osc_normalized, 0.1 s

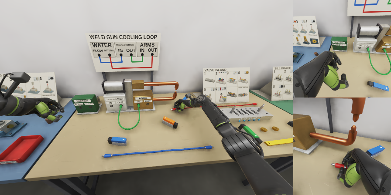R 679 -269 5, -2 55 -83, 100 3 -1, 3, tips 18 35 106, 18 61 108, 6 45 63, -10 43 56, -21 42 51. L 441 331 218, 11 -50 -86, -90 -42 13, 19, tips 17 -23 107, 17 -70 107, 6 -43 74, -10 -40 66, -21 -39 59. Base. Head -4 34. Camera 111 -5 519, 83 -6 -56, -7 -100 0

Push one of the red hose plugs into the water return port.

[-0.030, 0.073, 0.092, 0.000, 0.000, 0.000, 1.00, 0.004, 0.032, -0.024, 0.005, -0.025, -0.024, 0.000, 0.000, 0.000, 0.000, 0.000, 0.000, 0.000, 0.000, 0.000, -0.001, -0.002, 0.001, 0.000, 0.000, 0.000, 0.60, 0.000, 0.000, 0.000, 0.000, 0.000, 0.000, 0.000, 0.000, 0.000, 0.000, 0.000, 0.000, 0.000, 0.000, 0.000, 0.000, 0.000, 0.000, 0.000, 0.000]
